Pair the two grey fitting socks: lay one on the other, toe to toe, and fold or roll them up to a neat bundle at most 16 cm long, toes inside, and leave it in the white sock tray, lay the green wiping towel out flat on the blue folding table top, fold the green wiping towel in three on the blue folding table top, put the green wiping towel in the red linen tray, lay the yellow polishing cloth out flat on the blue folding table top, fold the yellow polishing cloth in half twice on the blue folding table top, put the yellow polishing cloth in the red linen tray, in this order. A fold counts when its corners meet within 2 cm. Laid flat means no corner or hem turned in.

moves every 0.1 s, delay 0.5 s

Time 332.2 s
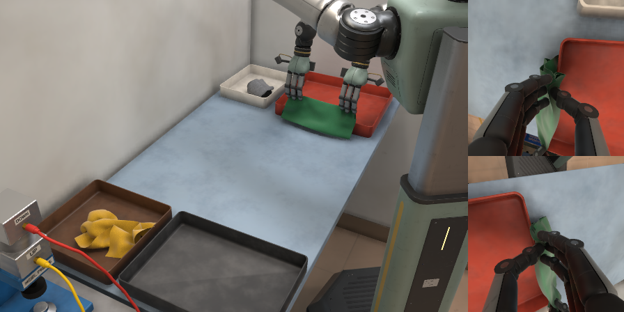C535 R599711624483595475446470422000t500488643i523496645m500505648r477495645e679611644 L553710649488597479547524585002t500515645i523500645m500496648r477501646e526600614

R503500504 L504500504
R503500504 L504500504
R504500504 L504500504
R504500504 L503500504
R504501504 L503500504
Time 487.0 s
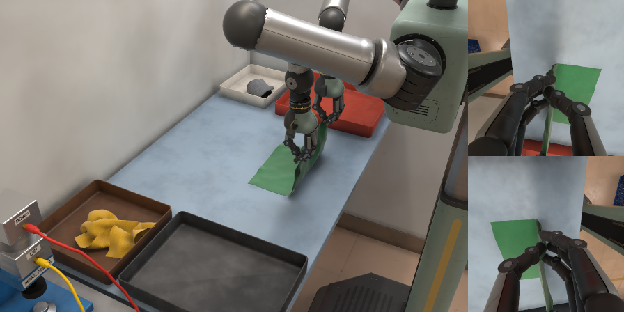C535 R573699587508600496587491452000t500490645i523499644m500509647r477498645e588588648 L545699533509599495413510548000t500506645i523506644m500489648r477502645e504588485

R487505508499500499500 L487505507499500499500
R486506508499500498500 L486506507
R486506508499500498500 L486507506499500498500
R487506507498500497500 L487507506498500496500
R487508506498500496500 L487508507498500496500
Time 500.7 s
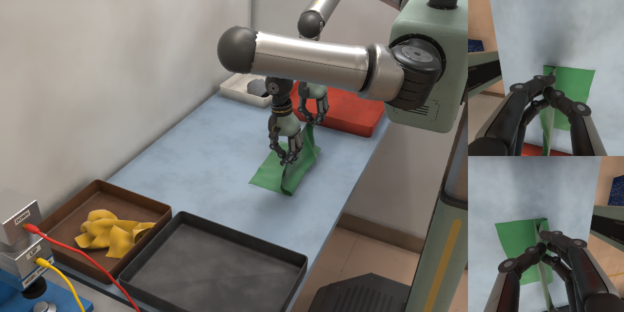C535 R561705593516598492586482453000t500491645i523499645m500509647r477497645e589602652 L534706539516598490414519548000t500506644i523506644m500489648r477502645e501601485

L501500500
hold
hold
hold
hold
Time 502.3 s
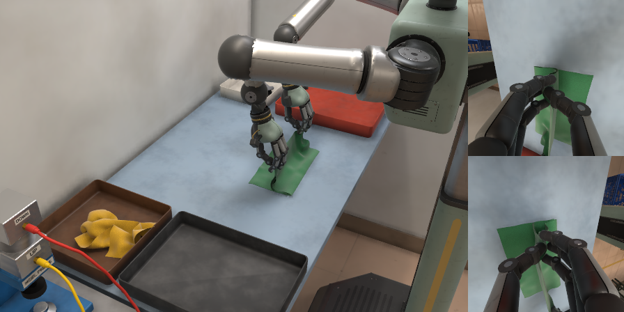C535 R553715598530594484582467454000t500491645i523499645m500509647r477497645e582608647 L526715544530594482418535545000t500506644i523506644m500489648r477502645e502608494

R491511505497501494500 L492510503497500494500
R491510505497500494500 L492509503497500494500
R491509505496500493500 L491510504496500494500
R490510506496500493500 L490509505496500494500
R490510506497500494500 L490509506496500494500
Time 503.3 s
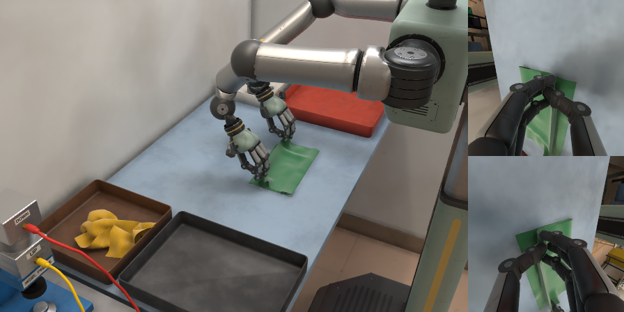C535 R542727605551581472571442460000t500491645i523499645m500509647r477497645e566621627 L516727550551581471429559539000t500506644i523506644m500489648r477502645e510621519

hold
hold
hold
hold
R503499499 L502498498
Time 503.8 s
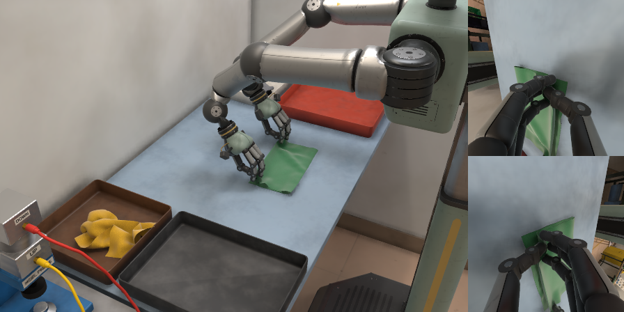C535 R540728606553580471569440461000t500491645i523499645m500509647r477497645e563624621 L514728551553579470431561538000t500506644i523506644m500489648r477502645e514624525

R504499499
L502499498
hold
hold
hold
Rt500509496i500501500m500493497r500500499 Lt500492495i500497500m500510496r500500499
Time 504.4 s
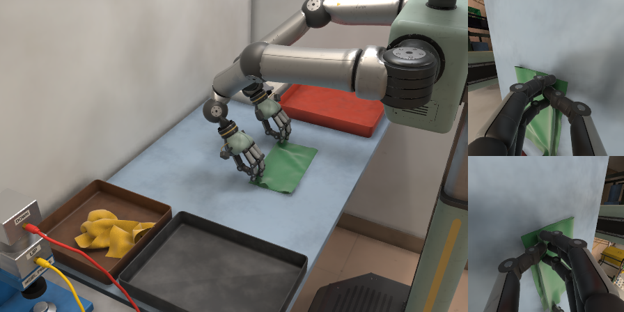C535 R540729605553580471569439461000t500491645i523499645m500509647r477497645e563624621 L514728551553579470431561538000t500506644i523506644m500489648r477502645e514624524

Rt500500498i500509501m500501498r500509501 Lt500502498i500487502m500502497r500491501
Rt500490500i500518502m500509499r500518501 Lt500513501i500483502m500493499r500481502
Rt500486501i500520502m500511500r500518501 Lt500517501i500480502m500490499r500479502
Rt500486501m500511500r500517501 Lt500516501i500482501m500489500r500484501
Rt500492501 Lt500509500m500494500
Rm500503500 Lt500504500
Rr500502500
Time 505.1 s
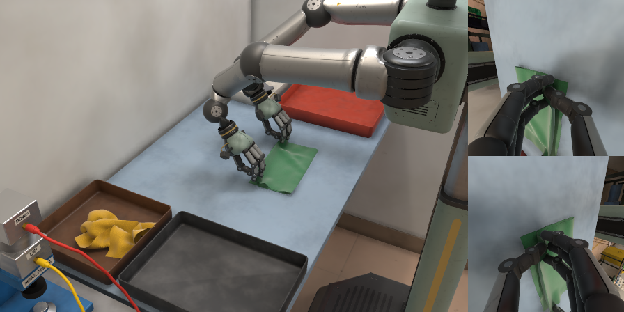C535 R540729605553580471569440461003t500490644i523506645m500511646r477504646e563624621 L514728551553579470431561538002t500508644i523497645m500488647r477495645e514624524

hold
hold
hold
hold
hold
hold
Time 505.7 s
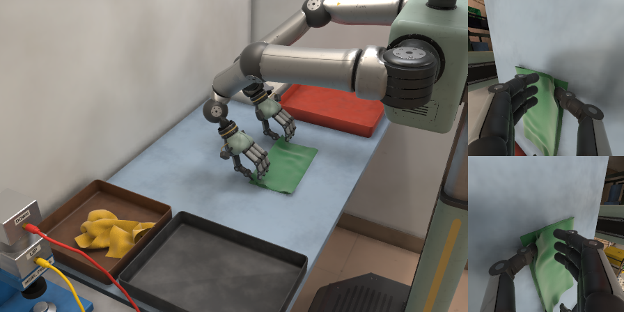C535 R540729605553580471569439461026t500478645i523521647m500522647r477521647e563624621 L514728551553579470431561538026t500522645i523479646m500479647r477479647e514624524

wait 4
R499499500500500501500 L499499500
R496499501501499502500 L496499501500500501500
R493498503502499504500 L493498503502500503500
R491498505503499506500 L491497504503500504500
R491496505504500507500 L490494504503500506500
R492494504504500508500 L491492504504500508500
R495492503504500509500 L494491502505500509500
R499491501505500509500 L498491501505500509500
R500489500505500509500 L499490500505500510500
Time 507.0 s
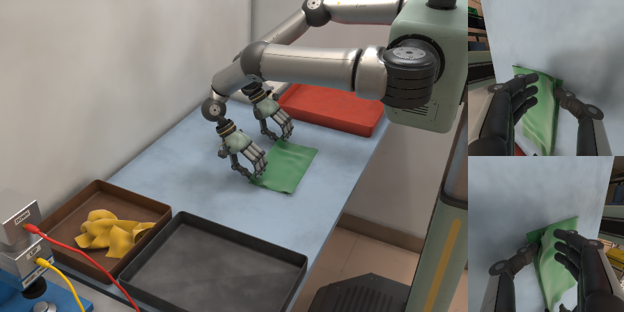C535 R537728607549583474573445460026t500478645i523521647m500522647r477521647e564623622 L510728553551581472429558539026t500522645i523479646m500479647r477479647e514623524

R500488500504500509500 L499489500505500510500
R500488500504500509500 L499488500505500509500
R500487499505500509500 L500488500505500509500
R501486499505500509500 L500486500505500509500
R501485498504500509500 L501485500505500509500
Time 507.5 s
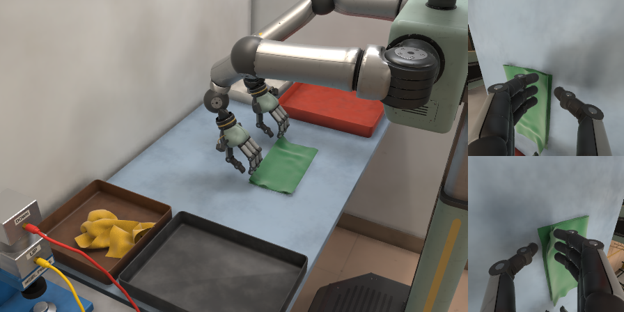C535 R533725609535592482581460456026t500478645i523521647m500522647r477521647e570615633 L507724554536591479421542544026t500522645i523479646m500479647r477479647e507616513

R501487499503500507500 L501488500504500507500
R501490500502501505500 L501491499503500505500
R501495500
R501499499501500500500
L501500500500500500500
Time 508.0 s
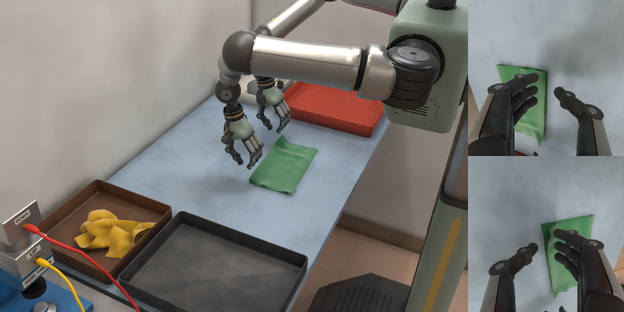C535 R533718609519598490586478454026t500478645i523521647m500522647r477521647e577608642 L506717555520597488415523547026t500522645i523479646m500479647r477479647e503608501

hold
hold
hold
R501499500501500502500t500497500i500503500m500503500r500503500 L501500500501499502500t500504500i500496500m500497500r500496500
R499500500502499504500t500493500i500507500m500506500r500507500 L500501501502499504500t500507500i500493500m500493500r500493500
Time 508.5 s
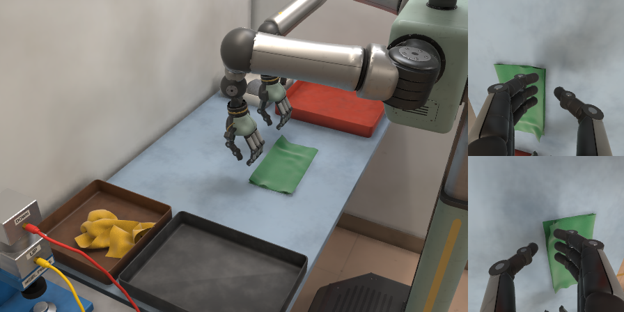C535 R532716609515599492586483453026t500478645i523521647m500522647r477521647e579606644 L506715555516598491414518547026t500522645i523479646m500479647r477479647e503606499

R497501499503499505500t500490500i500510500m500509500r500510500 L501502502503499505500t500510500i500490500m500490500r500490500
R496501499503499507500t500488500i500511500m500511500r500511500 L500503503503499507500t500512500i500488500m500488500r500489500
R496502499504498508500t500487500i500512500m500512500r500512500 L500503504504499508500t500513500i500488500m500488500r500488500
R497502500504498508500t500488500i500511500m500511500r500511500 L500503504504499508500t500512500i500489500m500489500r500489500
R497502499504499507500m500508500r500508500 L500504503504499508500
R498503499504499507500 L501504503504498508500
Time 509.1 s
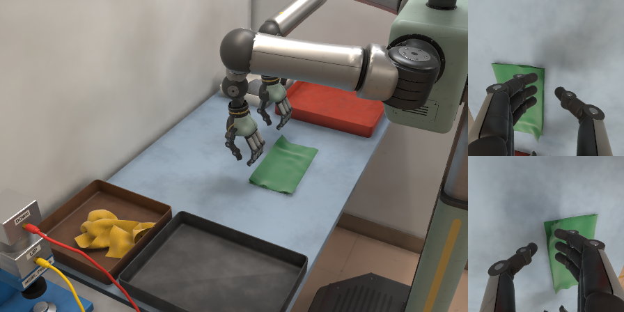C535 R532716609511599494587487453033t500474645i523525647m500525647r477525647e579606644 L506716556512599493413514547034t500526645i523475646m500475647r477475647e502606497

R498504499504498508500 L501504502504498508500
R499504499504498508500 L501505502504499507500
R499504499503499506500 L501506502504499505500
R499505499502500504500 L500506501502499504500
R499507499 L500508501
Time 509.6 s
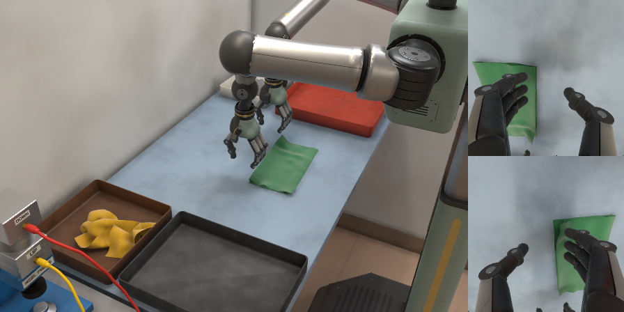C535 R529717609498600502589503455063t500459645i523540647m500540647r477539647e581606646 L505718558498600500411498545063t500541645i523460646m500460647r477460647e502607496

R499509499 L500510502501500501500
R498509500 L500509501e501505506
R498509501 L499508500
R497509501e496503496 L499506501
R497509502 L499506501
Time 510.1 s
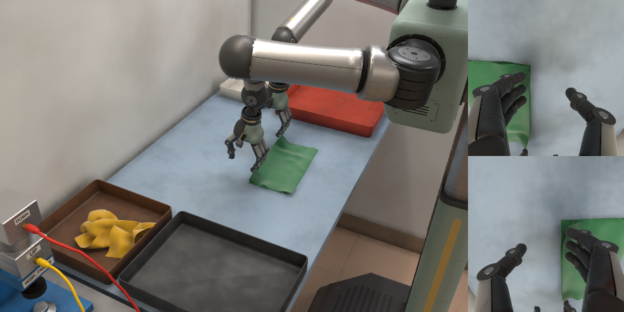C535 R528720609487599507589515457065t500458645i523540647m500541647r477540647e581608646 L505722559488599505411486543065t500542645i523460646m500459647r477459647e502610496

R496507502 L499506501
R496507501 L498506501
R496506502 L499505501
R498505502 L499503500
hold
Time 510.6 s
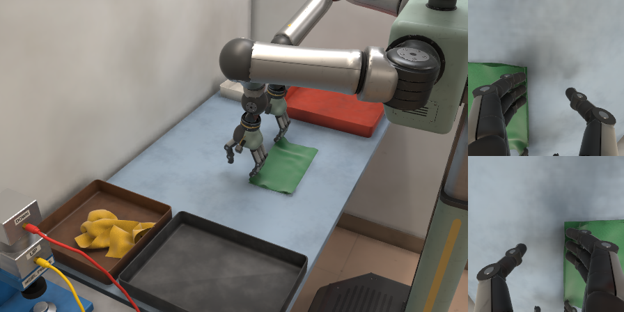C535 R526726610487599507589515457065t500458645i523540647m500541647r477540647e579611645 L504727560487599506411486543065t500542645i523460646m500459647r477459647e502612497

R501500500 L501499500
hold
hold
hold
hold
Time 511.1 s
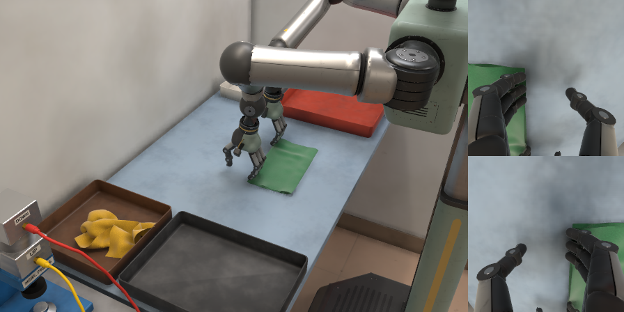C535 R524730611487599507589515457065t500458645i523540647m500541647r477540647e578613644 L503730561487599506411486543065t500542645i523460646m500459647r477459647e502614498

R500499500
R499499500 L500499500
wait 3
R501500499 L501500500
hold
R501501500 L501501499
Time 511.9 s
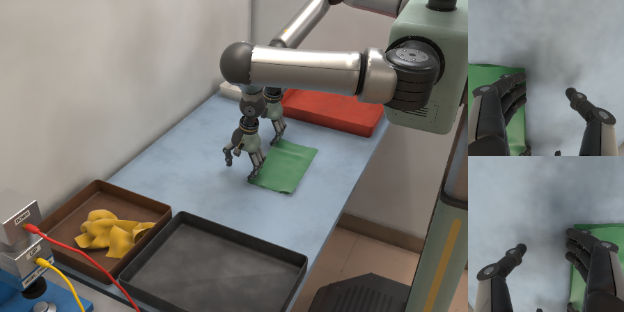C535 R523729611487599507589515457065t500458645i523540647m500541647r477540647e578613644 L503729561487599506411486543065t500542645i523460646m500459647r477459647e502614498

R501501500 L500501499
hold
R501500499 L501500500
R501501499 L501501500
R501501500 L501501500
R500501500 L501501499
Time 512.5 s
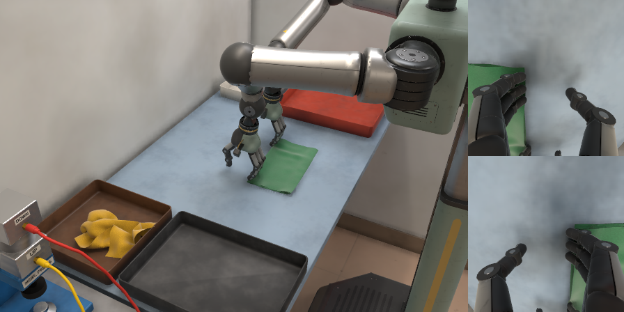C535 R523730611487599507589515457065t500458645i523540647m500541647r477540647e578614644 L503730561487599506411486543065t500542645i523460646m500459647r477459647e502615498

L500501499
R501500499
hold
hold
hold
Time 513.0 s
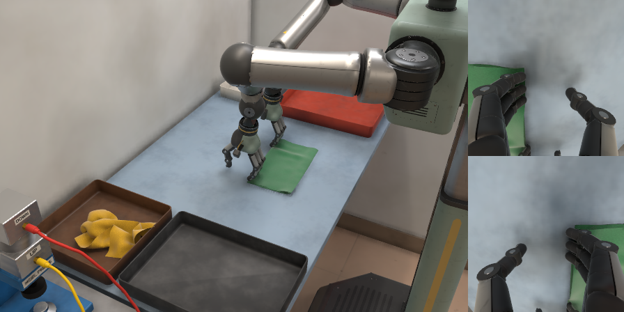C535 R523731611487599507589515457065t500458645i523540647m500541647r477540647e578614643 L503731561487599506411486543065t500542645i523460646m500459647r477459647e502615499

R499494500 L500495500
R499487500 L500489500
R500479499 L501482500500501499500
R503475497499500499500 L504477499499501499500
R509476494498500498500 L509478496498500498500
R517481491498500496500 L515481493498500497500
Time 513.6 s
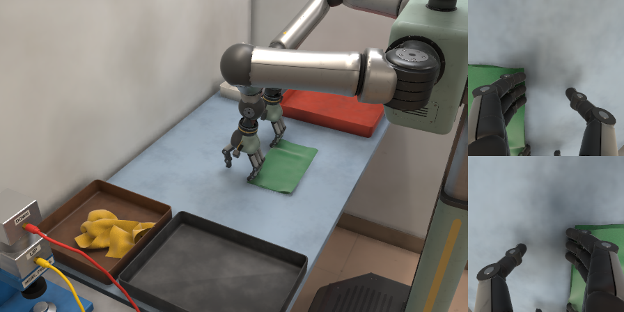C535 R523730611487599507589515457065t500458645i523540647m500541647r477540647e578614643 L502730561487599506411486543066t500542645i523459646m500459647r477459647e502615499

R522488489499500496500e502491501 L520488491498500497500
R524494488499500497500 L523494490498500497500
R524498487498500497500 L525498489499500497500e500498499
R525499486498500497500 L525499490499500497500
R525500486499500497500 L525500489498500497500
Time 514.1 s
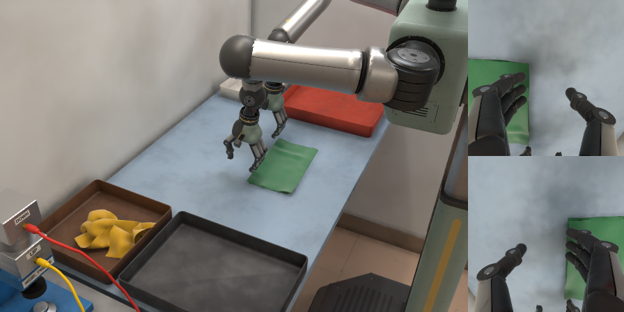C535 R528719608491599505590510457065t500458645i523540647m500541647r477540647e581607646 L507719559491600504411490544066t500542645i523459646m500459647r477459647e502609496

R525502487499500497500 L526501488498500497500
R524502487499500497500 L525502489499500498500
R524502488499500498500 L524502489499500498500
R520502490499500498500 L520501491499500498500
R515502492 L515500494
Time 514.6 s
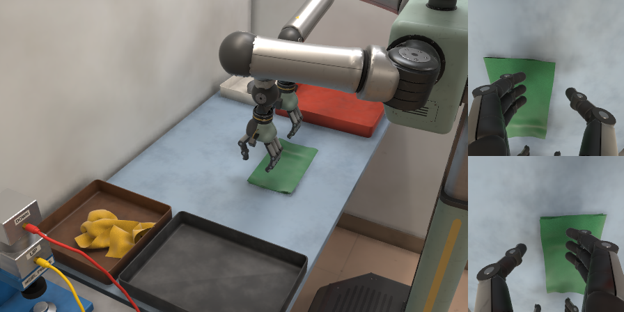C535 R540718602495600503590505457065t500458645i523540647m500541647r477540647e582606647 L519719554496600501410496544066t500542645i523459646m500459647r477459647e502607495

R508501495 L508500496
L503500498
hold
hold
R501503499 L501504500
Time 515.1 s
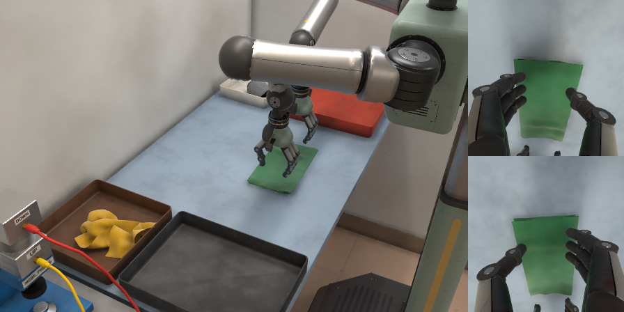C535 R550719596499600501590501456065t500458645i523540647m500541647r477540647e583608648 L530720549499600500410499544066t500542645i523459646m500459647r477459647e502609495

R501509499e497504498 L500509500500500499500
R501515498 L499515500
R500519497499499500500 L499518500
R501517498 L500517499
R501511499500500500500 L500511499
R502505499 L500505499
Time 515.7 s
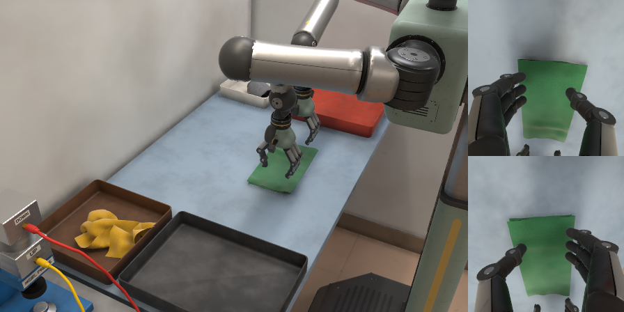C535 R551721595499600501590501457065t500458645i523540647m500541647r477540647e583609648 L531721549500600499410500544066t500542645i523459646m500459647r477459647e502611495

hold
hold
hold
R500501500 L502500500
R500502500 L502502500
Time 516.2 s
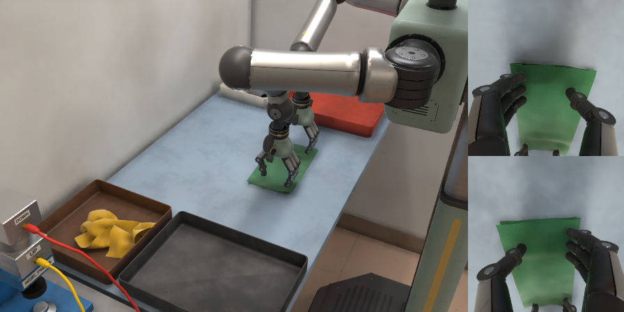C535 R551729595500600500590500457065t500458645i523540647m500541647r477540647e581614647 L530729549500600499410501544066t500542645i523459646m500459647r477459647e502616496

R501503500 L502503500
R501504500 L503504500
R501504500500501501500 L503504500500499500500
R501503499 L502503499
L501501499500500501500
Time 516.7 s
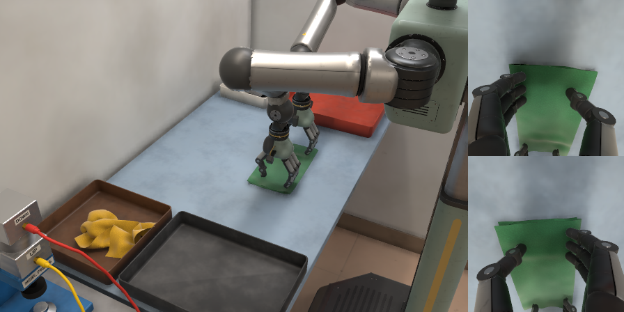C535 R551730595500600500590500457065t500458645i523540647m500541647r477540647e581615647 L530730549500600499410500544066t500542645i523459646m500459647r477459647e502616496

hold
L501500500
Le500498502
hold
R501499500
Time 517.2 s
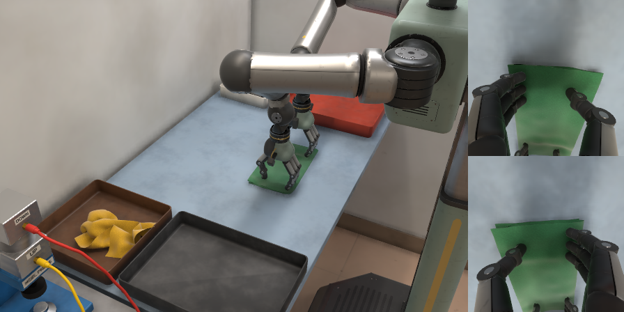C535 R551732595499600500590501456065t500458645i523540647m500541647r477540647e581616647 L531732549500600499410500543066t500542645i523459646m500459647r477459647e502618497

Li500499501
R501500500
R501501500 L501501499
R501502499 Lr500499500
R500502499 Li500499500
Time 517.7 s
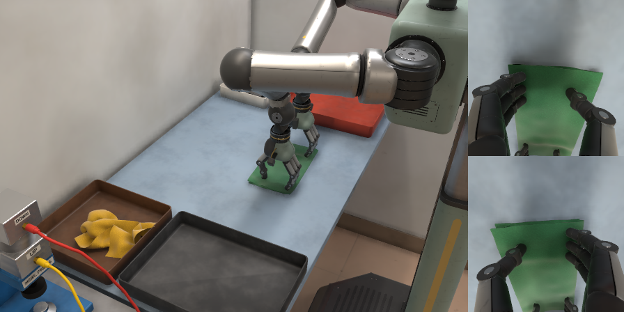C535 R551732595499600500590501456065t500458645i523540647m500541647r477540647e581616647 L531732549500600499410500543066t500542645i523459646m500459647r477459647e502617497

Ri500501500 L501502500m500500499
hold
R501501500 L501501499
Rr500501500
hold
Lm500500501
